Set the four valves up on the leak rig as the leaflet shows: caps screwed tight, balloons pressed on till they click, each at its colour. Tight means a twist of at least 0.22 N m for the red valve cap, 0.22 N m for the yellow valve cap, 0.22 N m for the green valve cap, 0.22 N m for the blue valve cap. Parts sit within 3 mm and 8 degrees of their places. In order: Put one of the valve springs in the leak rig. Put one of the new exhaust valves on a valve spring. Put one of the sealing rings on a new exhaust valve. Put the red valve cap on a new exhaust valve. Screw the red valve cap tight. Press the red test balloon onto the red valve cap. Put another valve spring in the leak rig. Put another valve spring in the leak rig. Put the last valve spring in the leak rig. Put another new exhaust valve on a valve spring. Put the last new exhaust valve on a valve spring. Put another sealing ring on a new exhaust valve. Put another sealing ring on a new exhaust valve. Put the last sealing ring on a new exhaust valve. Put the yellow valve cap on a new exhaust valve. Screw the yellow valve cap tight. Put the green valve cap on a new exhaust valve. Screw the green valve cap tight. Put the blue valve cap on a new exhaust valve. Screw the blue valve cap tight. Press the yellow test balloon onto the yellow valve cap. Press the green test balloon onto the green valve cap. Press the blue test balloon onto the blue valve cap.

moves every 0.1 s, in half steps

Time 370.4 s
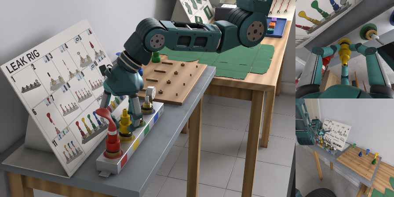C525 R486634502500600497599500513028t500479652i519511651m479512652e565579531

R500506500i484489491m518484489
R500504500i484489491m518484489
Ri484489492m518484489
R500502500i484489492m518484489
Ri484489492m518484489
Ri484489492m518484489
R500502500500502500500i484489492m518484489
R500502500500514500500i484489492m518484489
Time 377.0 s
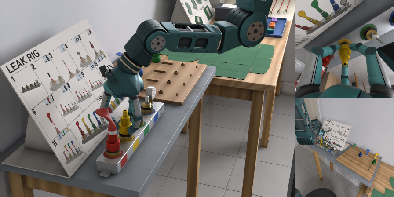C525 R486634502500600500599500514031t500477653i520512653m478513653e565579531

Rt500512494i484491491m517490492
Rt500515492i481489488m521488489
Ri481489490
Ri482490490m519489490
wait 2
R500500500500530500500
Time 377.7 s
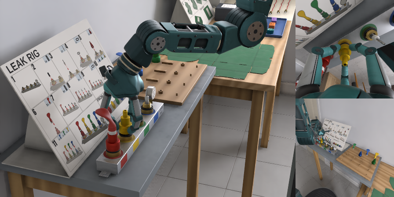C525 R486635502500600500599500514028t500478652i519511652m479512652e565579531

R500500500500558500500
R500500500500574500500
R501500498500574500500
R501498498500576500500i482490490
R500498500500576500500t500515493i480489489m520488489
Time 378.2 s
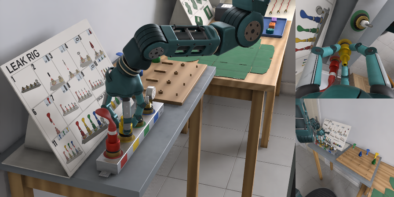C525 R487635502500600500590500456028t500478652i519511652m479512652e560577526

R500500500500574500500t500517491i478488487m523487487
R501500498500574500500t500519490i476487485m525485485
R501498498501574498500t500520490i474486484m526485484
R500498500501574498500i475486484
R500498500500576500500
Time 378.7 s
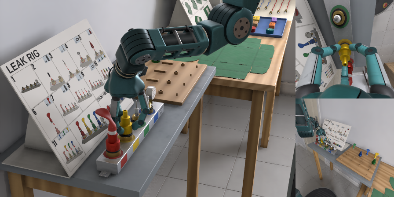C525 R487635502500600500550500414028t500479652i519511652m479512652e551573520

R500498500500576500500t500518492i477487487m524486487
R498498499500574500500t500520490i475486484m526485484
R498498499501570498500
R498498499500546500500t500518492i477488487m524486487
Rt500520490i475486484m526485485
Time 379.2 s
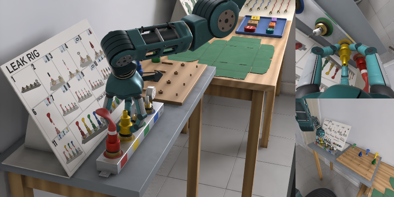C525 R487635502500600501487501401028t500479652i519511652m480512652e542568516

R497498501498502499500i474486484
Ri474486484
Ri474486484
Rt500515493i480489489m520488489
Rt500505498i493496497m507496497
Rt500499500i501500500m499500500
Rt500499500
Rt500498500i501501500m499501500
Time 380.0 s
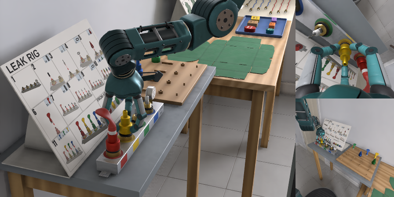C525 R487635502500600500486500401031t500477652i521512652m478513652e541568516

R500500500t500498500i501501500m498501500
Rt500497500i502501500m497502500
Ri501501499m498501500
Rm500500499
Rt500499500i501501500m501500500
Rt500498500
Rm499500500
R500500500500496500500m499500500
R500500500500470500500
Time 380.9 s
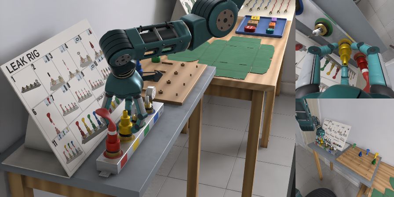C525 R487634502500600500486500401039t500472652i524514652m476514652e542568516

R500500500500444500500
R502500501500428500500
R502500501500426500500
R500500500499426502500
R500500500499426502500
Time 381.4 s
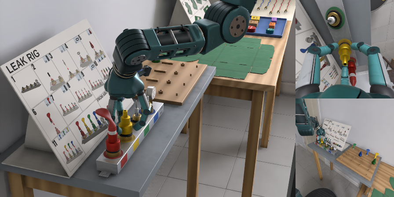C525 R487634502501600500543500410039t500472652i524514652m476514652e551573520

R500500500500426500500
R500500500500426500500
R500500500499426502500
R500500500499426502500
R500500500500426500500
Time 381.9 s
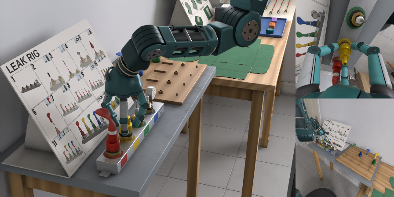C525 R487634502500600500590500456039t500472652i524514652m476514652e560577526

R499500502500426500500
R499502502500426500500
R499500502499430502500
R500500500499454502500
R500500500
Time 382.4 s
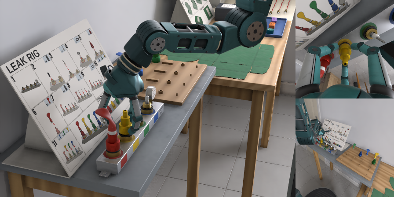C525 R486634502500600500599500513039t500472652i524514652m476514652e564579531

hold
hold
Rt500504500i496498500m503498500
hold
Rt500504500i496498500
Rt500504500i501500500m503498500
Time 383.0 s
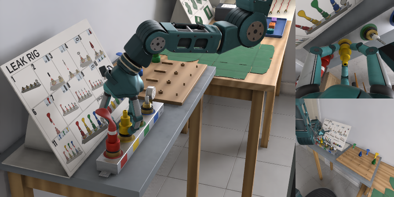C525 R486635502500600500599500514033t500476652i521512653m478513652e564579531

Rt500504501m499500501
Rt500499500i499499499
Rt500507496i488493495m510494495
Rt500514493i479488490m520489490
hold
R500498500
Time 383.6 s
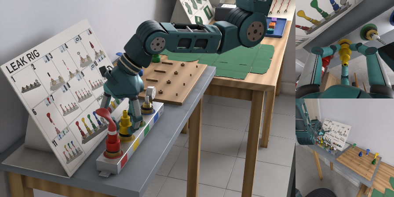C525 R486635502500600500599500513029t500478652i520511652m480512652e564579531

Rm517490491
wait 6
R502496501
hold
hold
R502498501500528500500
R502498501500558500500
R502498501500574500500t500514493i481488489m518489490
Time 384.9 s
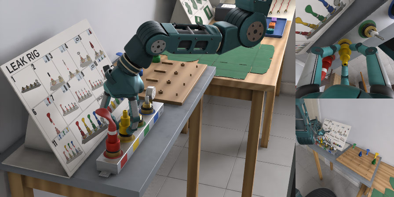C525 R486635502500600500600500495029t500478652i520511652m480512652e564579530

R502498501500574500500i481488489
R502496501500574500500t500513494i482489490m516490491
R502496501500576500500i482489490m516490491
R500498500500576500500i482489490m517490491
R500498500500574500500
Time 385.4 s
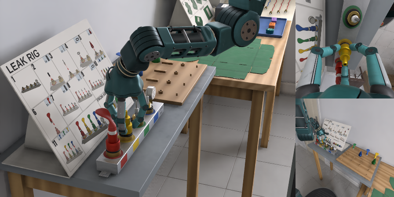C525 R486635502500600500575500434029t500479651i520511652m480512652e557576524

R500496500500574500500
R500498500500574500500i482488490
R500498500501574498500i482488490
R500498500500574500500i482488490m516489492
R500498500500574500500t500515493i479487488m519488490
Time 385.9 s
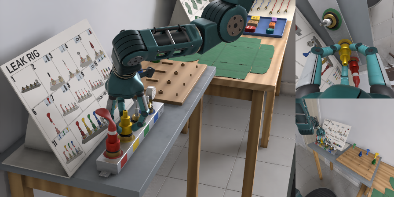C525 R487635502500600500526500403029t500479651i520511652m480512652e547571518

R500498500500570500500t500517492i477485486m521486488
R500498500500546500500t500513495i482488490m516489492
Ri482488490m516489492
Ri482488490m516489492
R500498500498500499500t500513494i482488490m516489492
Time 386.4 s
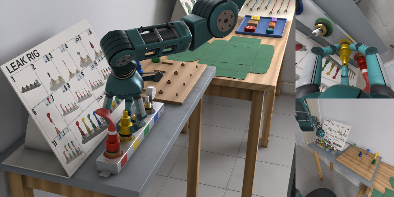C525 R487635502500600500486500401028t500479652i520511652m480512652e542568516

Ri482488490m516489492
Ri482488490m516489492
Rt500510496i486491493m512492494
Rt500503499i495497498m504497498
Rt500499500i501500500m499500500
Rt500499500m499501500
Rt500498500i501501500m499501500
Rt500498500i501501500m498501500
Rt500497500i502501500m498501500
hold
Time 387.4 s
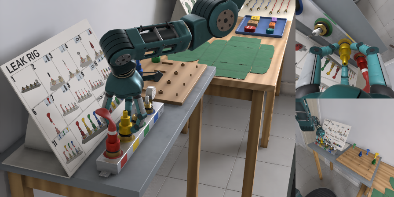C525 R487634502500600500486500401035t500475652i523513652m477513652e542568516

Rt500498500
Rt500498500i501501500
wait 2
R500500500500496500500
R500500500500470500500
R500500500500444500500
